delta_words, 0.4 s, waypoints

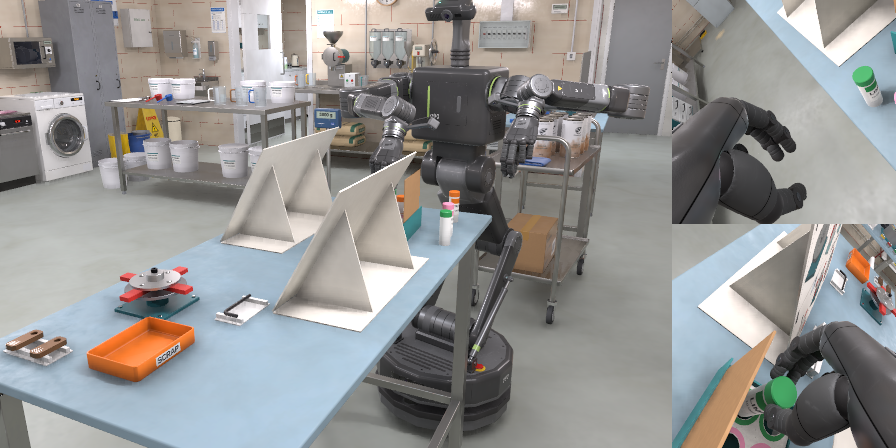R 144 384 1520, 0 100 0, -37 0 -93, 23, tips 15 27 124, 24 64 125, 6 66 125, -10 43 56, -22 42 51. L 453 329 1505, 0 100 0, 52 0 85, 31, tips 15 -24 124, 24 -70 125, 6 -69 125, -10 -40 66, -21 -39 60. Base. Camera 1380, 0 30 95, 100 1 0

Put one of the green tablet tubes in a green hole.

R down 9 close 15t501519494i498491497m500490496r500500500l501499501 L right 0 close 1t500501500i499500500m500500500r500499499l500500500 B500500500
